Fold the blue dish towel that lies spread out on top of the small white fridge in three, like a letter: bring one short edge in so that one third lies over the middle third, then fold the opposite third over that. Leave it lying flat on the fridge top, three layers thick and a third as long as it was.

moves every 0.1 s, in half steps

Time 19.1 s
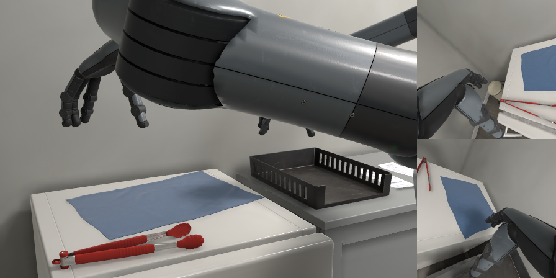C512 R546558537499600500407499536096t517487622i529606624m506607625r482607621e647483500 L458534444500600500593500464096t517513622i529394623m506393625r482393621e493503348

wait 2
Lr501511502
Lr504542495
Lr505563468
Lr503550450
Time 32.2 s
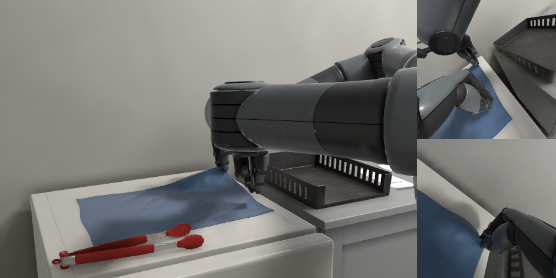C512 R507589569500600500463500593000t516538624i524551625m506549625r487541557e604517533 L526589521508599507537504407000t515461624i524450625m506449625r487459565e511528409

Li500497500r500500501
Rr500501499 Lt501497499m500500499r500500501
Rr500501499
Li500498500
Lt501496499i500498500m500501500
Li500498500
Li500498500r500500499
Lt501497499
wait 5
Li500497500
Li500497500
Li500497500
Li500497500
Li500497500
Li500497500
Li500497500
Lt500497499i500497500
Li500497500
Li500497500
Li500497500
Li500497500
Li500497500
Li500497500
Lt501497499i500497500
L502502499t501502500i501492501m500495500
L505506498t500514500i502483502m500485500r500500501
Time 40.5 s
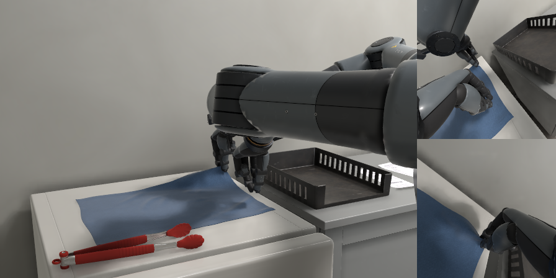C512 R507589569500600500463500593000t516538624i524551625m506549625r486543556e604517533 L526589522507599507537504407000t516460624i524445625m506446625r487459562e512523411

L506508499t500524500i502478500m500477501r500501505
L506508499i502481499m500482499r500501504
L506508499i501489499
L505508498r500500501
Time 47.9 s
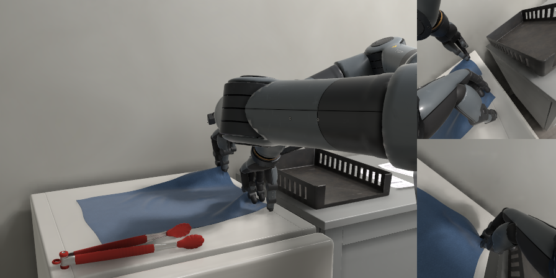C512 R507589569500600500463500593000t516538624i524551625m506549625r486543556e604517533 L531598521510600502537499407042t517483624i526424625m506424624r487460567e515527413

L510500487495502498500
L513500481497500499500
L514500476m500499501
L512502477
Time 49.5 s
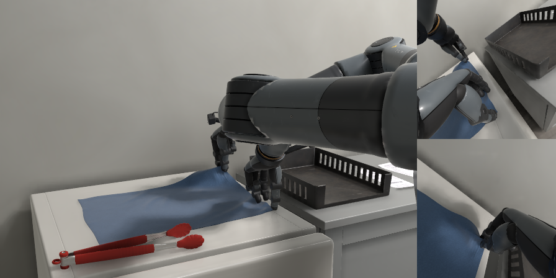C512 R507589569500600500463500593000t516538624i524551625m506549625r486543556e604517533 L533598522509600504536500407042t517483624i526424625m506424625r487460567e516527414

hold
hold
L499502503t500497500i500503500m500503500
L498502505t500495500i500505500m500505500
L497502508t500495500m500505500
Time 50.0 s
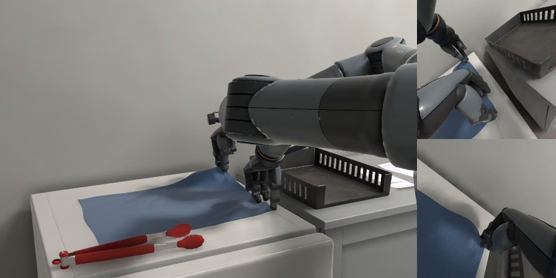C512 R507589569500600500463500593000t516538624i524551625m506549625r486543556e604517533 L533598522509600504536500407037t517480624i526427625m506427625r487460567e516527414

Lt500495500i500505500m500505500
L498502505t500495500i500505500m500505500
L498502505t500495500i500505500m500505500
L498500505t500495499i500505500m500504500
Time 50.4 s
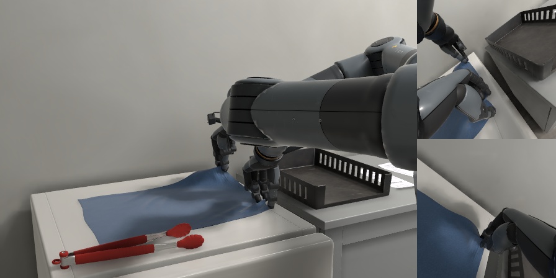C512 R507589569500600500463500593000t516538624i524551625m506549625r486543556e604517533 L532598524509600504536500407025t517475624i525433625m506434624r487460567e517528415

L498500505t500495499i500505500m500504500
L498500505503500501500t500496500i500505500m500504501
L498500505t500497500i500505500m500504500
L498500505t500497500i500505500m500504500
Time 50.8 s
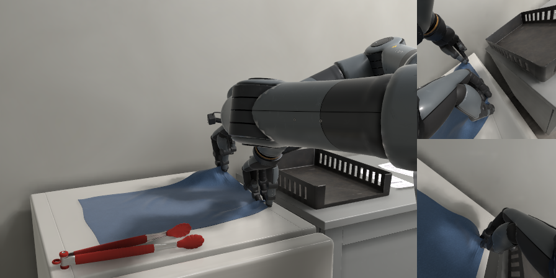C512 R507589569500600500463500593000t516538624i524551625m506549625r486543556e604517533 L532598525508600505536501407014t517470624i525439625m506439624r487460567e518528416

L498500505t500496500i500505500m500505500
L498500505t500496500i500505500
Lt500496500i499505500m500504500
Lt500496500i499506500m500504500
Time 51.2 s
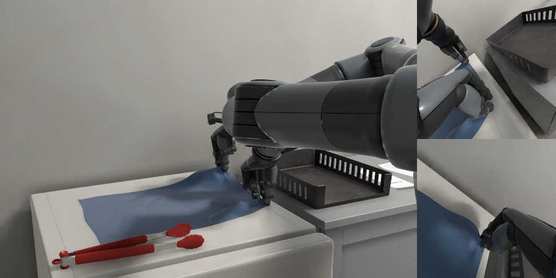C512 R507589569500600500463500593000t516538624i524551625m506549625r486543556e604517533 L531598526508600505536501407004t517465624i524445625m506444624r487460567e519529416

L500500500t500496500i499506499m500504500
Lt500495500i499506499m500504500
Lt500495500m500504500
Lt500494500m500505500
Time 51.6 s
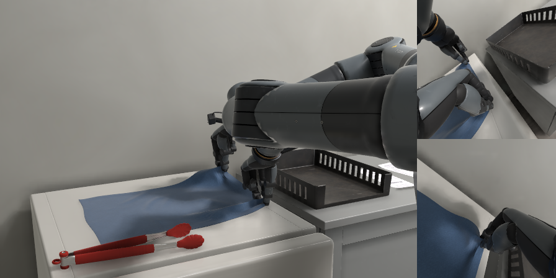C512 R507589569500600500463500593000t516538624i524551625m506549625r486543556e604517533 L531598526508600505536501407000t517462624i524450625m506448625r487460567e519529416

L500500500t500493499m500505500
L497488497t500491499m500501499
L493476494t502481493i499509496m500509495r500500499
L490470491t504467484i499517492m500516490r500500497
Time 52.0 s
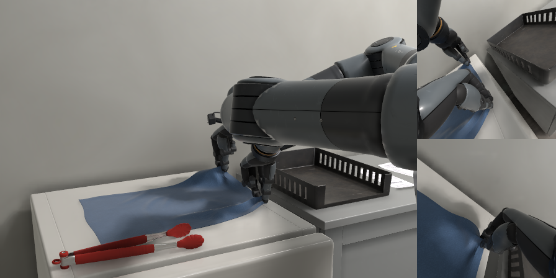C512 R507589569500600500463500593000t516538624i524551625m506549625r486543556e604517533 L530595526508600505536501407000t517460625i524450625m506448626r487460567e518527416

L489470490503498501500t507457475i498523488m500522486
L486470489m500522486r500500497
L486474489503500501500t507459476r500500497
L492486492r500500497
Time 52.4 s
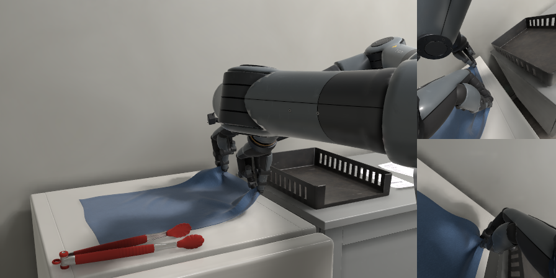C512 R507589569500600500463500593000t516538624i524551625m506549625r486543556e604517533 L528589523508599507537503407000t516458624i524451624m506449625r487460563e514523413

Lr500500497
Lr500500497
hold
R502494499 L502496499r500499498
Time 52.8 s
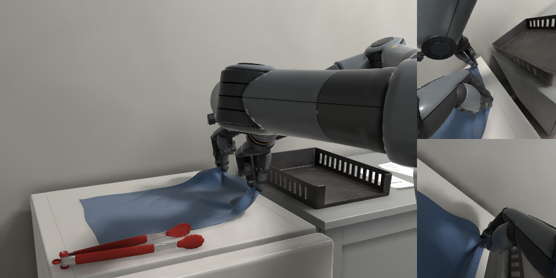C512 R507589569500600500463500593000t516538624i524551625m506549625r486543556e604517533 L527589523508599507537504407000t516458624i524451624m506449625r487460559e513523412

R512472501503502497500 L511476500503498497500
R521446504505504491500 L520452500505496491500r500499499
R530428504505504487500 L529436500504496489500r500499499
R534420502505504487500 L532432499504496489500r500499499
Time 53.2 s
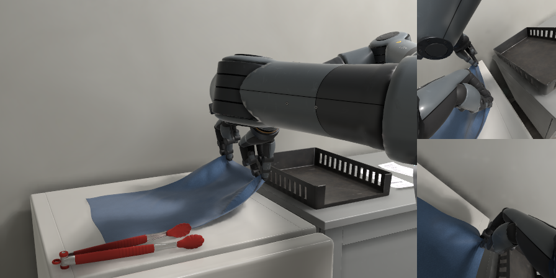C512 R511579570506600502465500594000t516538624i524551625m506549625r486543556e607513532 L531580523513599509539504408000t516458624i524451624m506449625r487458557e512519411

R535420504505504487500 L532430499506494489500r500499499
R533424505506504484500 L532434499506494489500r500499499
R525438502507504482500 L521448497507492486500
R512462497508504479500 L508466492508490483500
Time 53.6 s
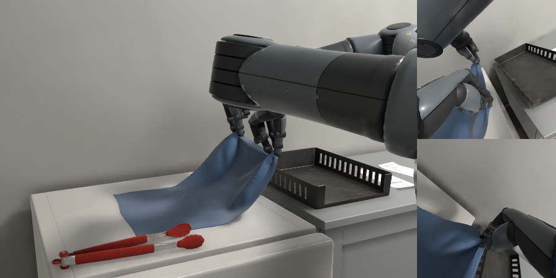C512 R519563570517598506468499595000t516538624i524551625m506549625r486543556e610509531 L538566523521597515544505410000t516458624i524451624m506449625r486457556e511513409

R490500493507502477500 L486496489512486482500
R474534492509500476500 L470524487512484482500
R467548490509500476500 L462538484512484482500
R466550489509500476500 L460540483512484482500
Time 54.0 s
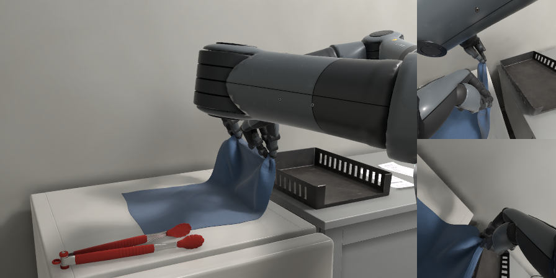C512 R516567569533594512468499595000t516539624i524551625m506549625r486543556e599514532 L533569521531591526554505416000t516458624i524451624m506449625r486457556e505517403

R460550485511500475500e421532494 L456542480513484481500
R452552480511500475500 L452546475513482481500
R439552477510500474500 L444550472514482483500
R434556475510500474500 L439552472517482484500
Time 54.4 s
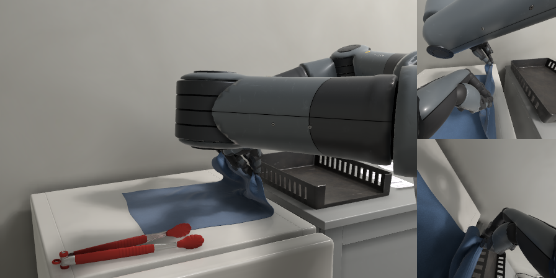C512 R506578565550584518469499595000t516539624i524551625m506549625r486543556e580522529 L523578517539583540566505425000t516457624i524451624m506449626r486457556e499525394

R435556476509498476500 L440554474515484485500
R439550477509498481500 L443550475513486485500
R447544480507498486500 L451544478510488489500
R452540482506500489500 L459540481508490492500
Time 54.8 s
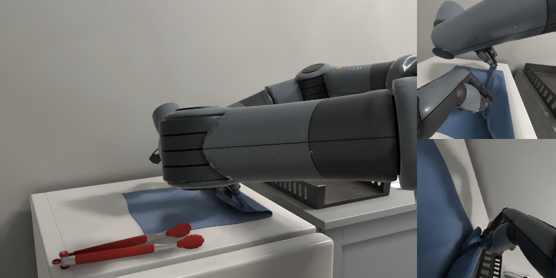C512 R493589560563574523468498595000t516539624i524551625m506548625r486543556e559532519 L511589512542574552574505433000t516457624i524451625m506449626r486457556e496534386

R460536485505500491500 L462534484506494495500
R466530489 L468528486505496496500
R482518495 L481516491
L495504498
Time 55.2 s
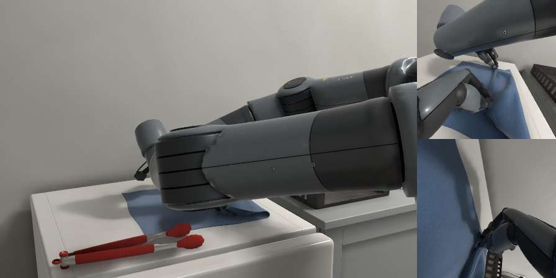C512 R486595558566571524468498595000t516539624i524551625m506548625r486543556e550538509 L504595510543571556576505436000t516457624i524451625m506449626r486457556e496538382

hold
R501498502500500500500
hold
hold
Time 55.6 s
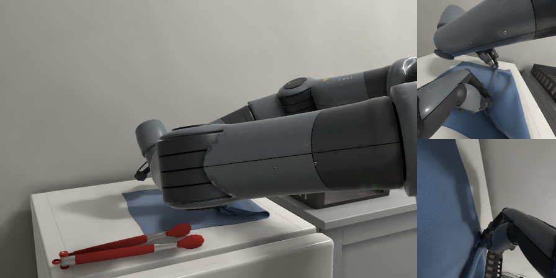C512 R486595558566571524468498595000t516539624i524551625m506548625r486543556e550538509 L504595510543571556576505435000t516457624i524451625m506449626r486457556e496538383

R500500500
L502500499
hold
hold
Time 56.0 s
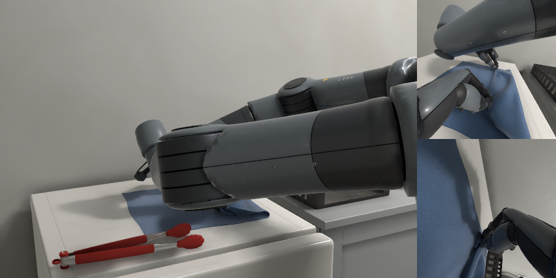C512 R486595558566571524468498595000t516539624i524551625m506548625r486543556e550538509 L504595510543571556576505436000t516457624i524451625m506449626r486457556e496538383

hold
hold
hold
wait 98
R492498497 L492500497i498521489
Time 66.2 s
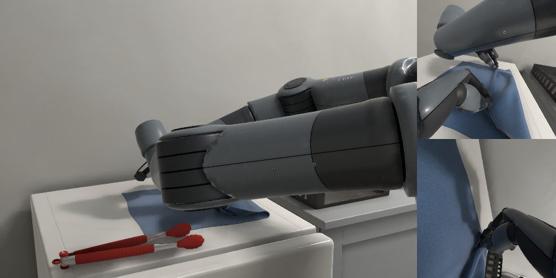C512 R486595558566571524468498595000t516539624i524551625m506547624r486543556e550538509 L504595510543571556576505435000t516457624i524451625m506449626r486457556e496538383

R484498494t505531485i499485493m500491493r500499502 L484500494t505472485i499513494m500513491r500501502
R481500491t502504496i501506499m500511499r500498506 L481498491t502500498i501492500m500493498r500501505
R481500491t501482499i502521500m500524501 L480500489t501520500i502479501m500479499r500503507
R483498492t500476500i502523499m500521500r500499506 L484498489t500526501i502476500m500480500r500502507
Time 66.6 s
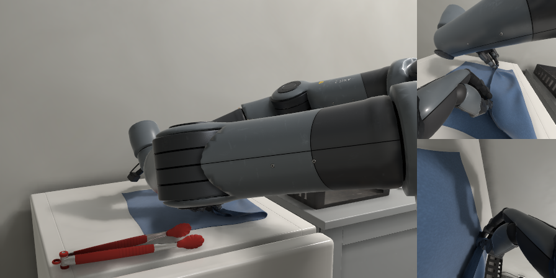C512 R482595556566571524468498595015t517532623i525564625m506564624r487541562e546539504 L500595508543571556576505436013t517466623i525437625m506435624r487460562e495537381

R486494493t500477501i502520499m500520500r500500506 L488494492t500525501i502482500m500481500r500501505
R487490495t500490500i501508499m500510500r500500504 L490492491t500512500m500492500r500500503
R487486495t500498500i500502500m500505500r500500502 L491490489t500503500
R487482495 L492488486r500500501
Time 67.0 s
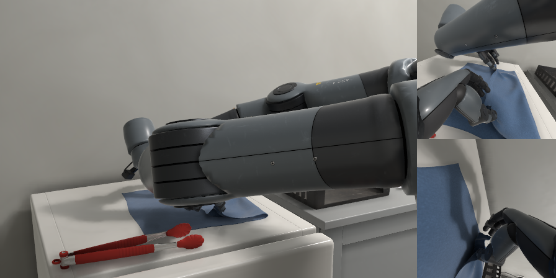C512 R479593555566571524468498595043t517517623i526577624m506577624r487541566e542539499 L498593506543571556576505436043t517483624i526424625m506423624r487460566e494536379

R487474495 L492484486
R487460495 L491470484
R487446495 L490458483498500501500
R480440494498500505500 L484454479496502506500
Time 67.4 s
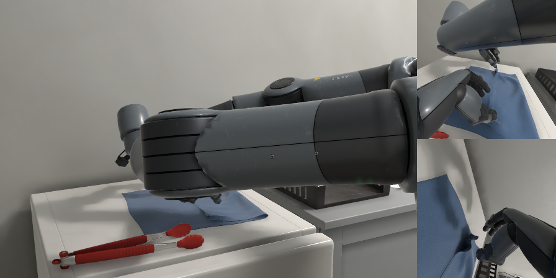C512 R476583554566572524468498595043t517517623i526577624m506577624r487540566e540536497 L495586502542572555576505436042t517483624i526424625m506423624r487460567e492532375

R472444491494500511500 L481458476491506510500
R466462489493500518500 L474470472485510515500
R464482488493500523500 L471484474481512522500
R463494490490498526500 L469494474478512525500
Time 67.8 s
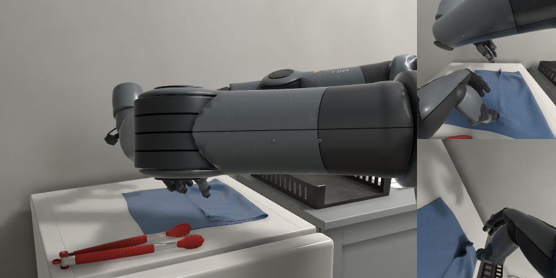C512 R468577551555581520468498595043t517517623i526577624m506577624r487540566e538532495 L489581496535583544571508430042t517483624i526424625m506423624r487460567e491526371

R464500492488498527500e502486510 L470500476478512525500
R464504492489500529500e505486511 L468502477478512525500
R463506490491500528500 L466502478478512525500
R463510490491500528500 L467504480476512526500
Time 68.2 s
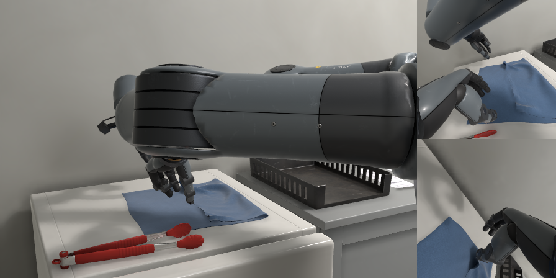C512 R459578549536592513468499595043t517517623i526577624m506577624r487540566e539529496 L482582490521594527562508422042t517483624i526424625m506423625r487460567e491521372

R463514490489498529500 L467506484476512526500
R463516490489498529500 L465508489476514526500
R465520491488500527500 L464510494476514526500
R465522489488500527500 L463512497478512525500
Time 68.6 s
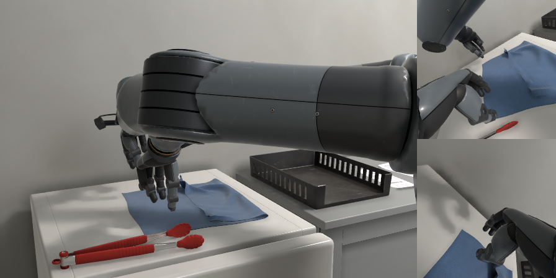C512 R451582547516599505467500594043t517517623i526577624m506577624r487540566e540530499 L473584488504600508553505415042t517483624i526424625m506423625r487460567e492517376

R465524489491498528500 L462512497478512525500
R471522493493498523500 L467512499481510522500
R478516495495500518500 L477510502487508515500
R488508497496500511500 L487504501493504510500
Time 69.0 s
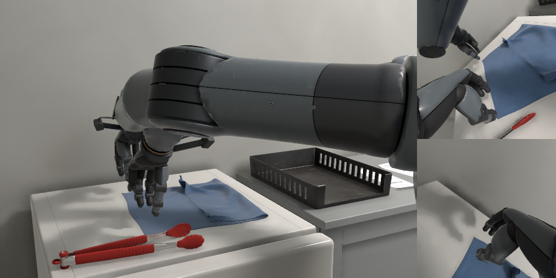C512 R444587545500600500466500594043t517517623i526577624m506577624r487540566e542533500 L466587487491600496547501411042t517483624i526424625m506423625r487460567e494517382

hold
hold
hold
R500522500 L498522501
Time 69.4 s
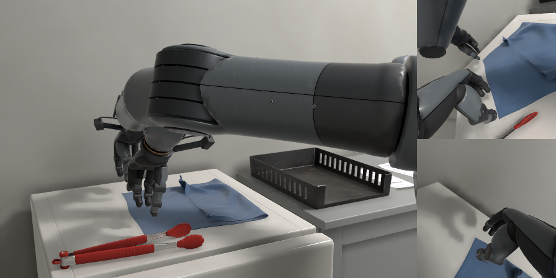C512 R444587545499600500466500594043t517517623i526577624m506577624r487540566e542533501 L466587487490599496547502411042t517483624i526424625m506423625r487460567e494516383

R500544500502502499500 L495544502
R499548498 L495548502
R499540498 L496540502502500499500
R501532497 L500532500
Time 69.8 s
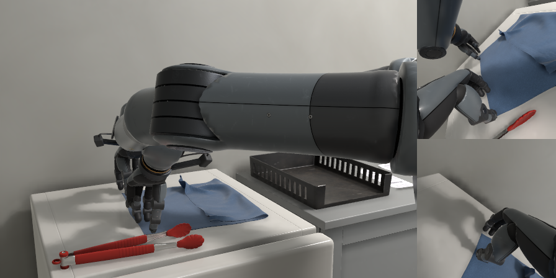C512 R444597545500600500467500594043t517517623i526577624m506577624r487540566e540538497 L465597488490599497546501411042t517483624i526424625m506423625r487460567e495522385

R502522499 L502522499
R502512499 L502512499
hold
hold
Lt501501500
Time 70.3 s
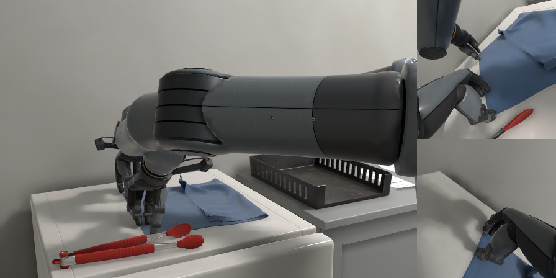C512 R444598545500600500467500594042t517518623i526577624m506577624r487540566e540539495 L465598488490599497547502412042t516482624i526424625m506424624r487460567e495523385

Rt500502500i500498500m500498500 Lt501497500i500503500m500503500
R499506498t500505500i500496500m500496500 L497504503t500495500i499505500m500505500
R502502495i500496500 L494502507m500505500
R502502495i500496500m500496500 L495500509t500495500i499506500m500505500
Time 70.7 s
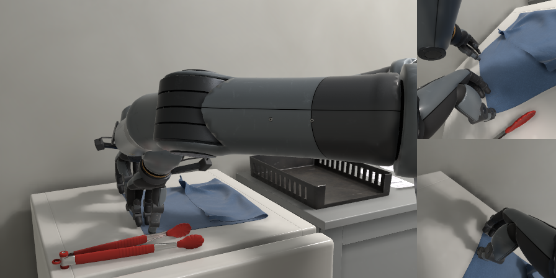C512 R444598544500600500467500594034t517522623i526573624m506573624r487540566e541539497 L465598489490599497547502411033t516478624i526428625m506429625r487460567e495523386

R502502495t500503500i500496500m500496500 L496500506t500495500i499506500m500505500
R503502492i500496500m500496500 L498502505501500502500t500495500i499506500m500505500
R504502494t500502500i500496500m500496500 L496502506t500495500i499506500m500505500
R502502495t500502500i500496500m500496500 Lt500495500i499507500m500505500
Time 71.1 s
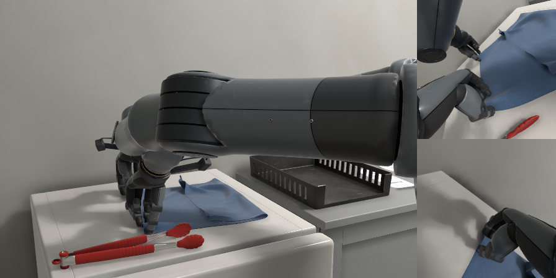C512 R445598543500600500467500594026t517526623i525568624m506568624r487540566e542539499 L464598490490599498546503412021t516473624i525435625m506435625r487460567e496524387

R502502495t500502500i500496500m500496500 L495502504502500499500t500494500i499507500m500505500
R502502495i500496500m500496500 L496502506503502501500t500494500i499507500m500505500
R501502493t500502500i500496500m500496500 L496502506t500494500i499507499m500505500
R501502493t500502501i500496500m500496501 L496502506t500494499i499508499m500505500
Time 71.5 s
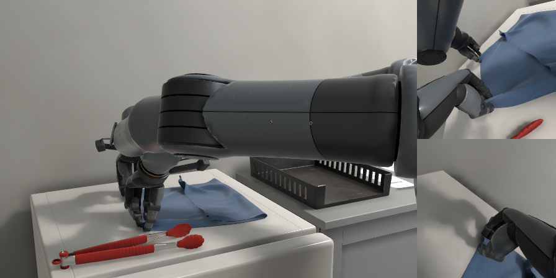C512 R445598541500600501467499594018t517528623i525563624m506563624r487540566e543539501 L464598491489599499546504411007t516466624i524444625m506441625r487460567e496525387

R501502493t500502501i500496500m500496501e504492509 L496502506t501494500i499507500m500505500
R502502495t500502501i500496500m500495500e501492508 Lt501494500i499505500m500505500
Rt500503500i500495500m500494500 L499502503t500495500i500505499m500505500
Rt500504500i500495500m500494500 Lt500493499m500505499
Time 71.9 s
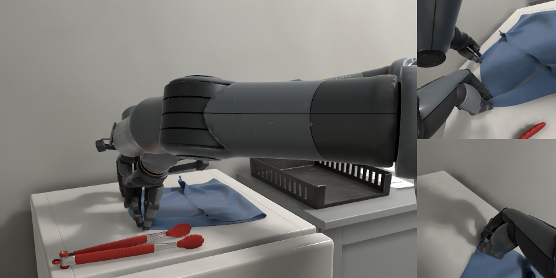C512 R446598540500600500467500594008t517532623i524557625m506557625r487540566e544538502 L463598492489599499546504411000t516463625i524448625m506447625r487460567e496525388

R500502500t500504500i500495500m500495500 L498502501t501491499m500506499
Rt500504500i500495500m500494500 Lt501495499i500504499m500501500
R500500500t500504500i500495500m500494500 L498500501t503480493i499512496m500508496r500500499
R503488501t500505500i499494499m500494499 L503488501503500501500t505465483i498521491m500516490r500500497
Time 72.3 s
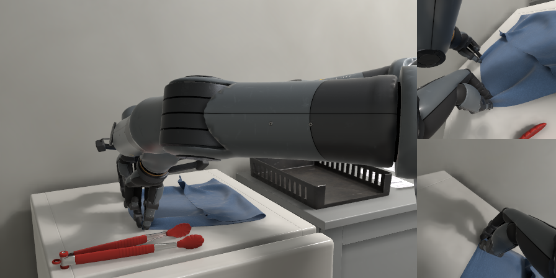C512 R446597540500600500467500594000t517535624i524552625m506550625r487540566e544538503 L463598492489599499546504411000t516461625i524447626m506448625r487460566e496525388

R505474502501500502500t500506500m500496499 L505474502506500504500t508456475i498526487m500521487
R510464502502500504500t500505500 L510466502509500505500t508457475r500500497
R514464502502500504500t502518494i499491497m500491496r500500499 L514468502511500504500t507460478i498524489m500518489r500500497
R514470502502500504500t504533485i499483493m500484491r500500497 L514474502511502504500t506467484i498520491m500515491r500500497
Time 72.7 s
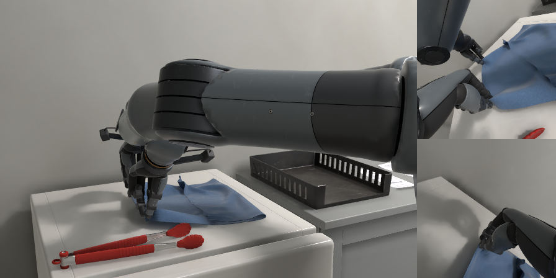C512 R448590541498600502467498594000t517536625i524551625m506549625r487541566e548535508 L466591493486599506545512412000t515460624i524448625m506449625r487460562e495521386

R512478501502500504500t506543476i498476489m500479486 L511478504509502505500t504474489i499516493m500512494r500500497
Rr500500497 L505488502t504477491i499514494m500510495r500500497
R503496501r500500497 L503496501503500501500
R500500500i498478489r500500497 Lr500499498
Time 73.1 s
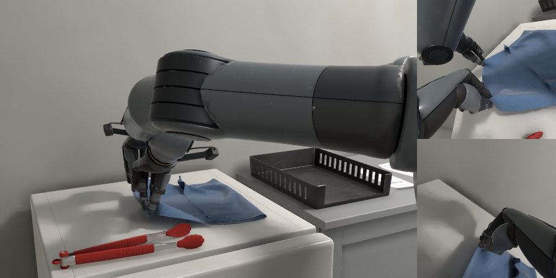C512 R449588541496600502467497594000t517537624i524549625m506548625r487541562e551534511 L467589494484598509544516412000t515460624i524447626m506449625r487460559e495518384

Rr500500497
Rr500500497 Lr500499499
Lr500499499
Rr500501498 Lr500499499
Lr500499499
Rr500501499
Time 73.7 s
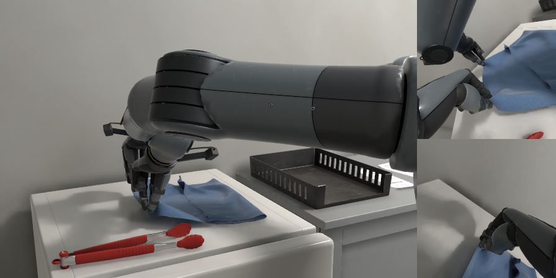C512 R449588541497600502467497594000t517537624i524549625m506548625r487542557e551534511 L466589494484598509544516412000t515460624i524447626m506449625r486458556e495518384

Rr500501499
Rr500501499
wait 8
Le498508496
Le494530492
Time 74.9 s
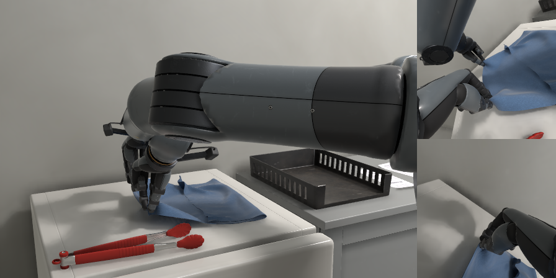C512 R449588541496600502467497594000t516537624i524549624m506548625r486543557e551534511 L466589494484598509544516412000t515460624i524447626m506449625r486458556e494519384

Re500502500 L502500499e494544487
Le496548486
Le499550487
R504496500499498503500 L505498502499502503500e501540493
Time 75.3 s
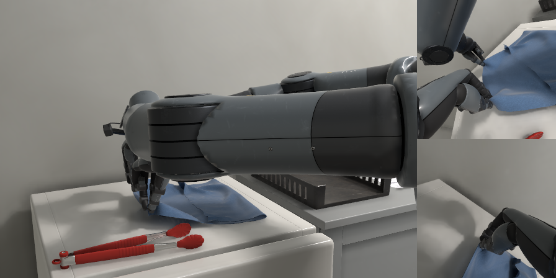C512 R449588541496600502467497594000t516537624i524549625m506548625r486543557e551534511 L467589493484598509544515412000t515460624i524447626m506449625r486458556e494529381

R519484509492496508500 L520482506498506510500
R539472518487494515500 L539466513497512517500
R550462524484494518500 L551456517494516520500
R554458524483492521500 L556456519492518521500
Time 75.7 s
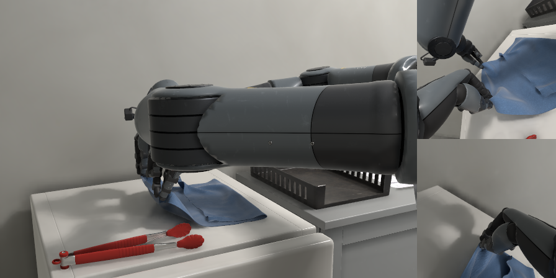C512 R457582544485599493463501593000t516537624i524549624m506548625r486543557e563532521 L475582496473596508534517407000t515460624i524447626m506449625r486458556e494526382

R552462523481492522500 L554462518492518521500
R549470522481492522500e588480540 L551468517492516521500
R548476520483492521500e582478531 L551474517491514519500
R548482520483494521500e579480524 L551480517491514519500
